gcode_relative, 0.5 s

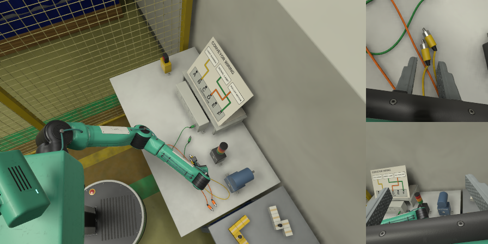R 466 -247 659, 81 56 -15, 55 -83 -11, 110. L 649 168 60, 1 56 -83, 100 -2 0, 29. Base. Camera 468 -140 1460, 10 38 -92, 99 -16 5

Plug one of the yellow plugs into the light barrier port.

T2 G91 G1 X0.2 Y-0.9 Z-3.3 A0.4 B0.1 C1.4 S29.5
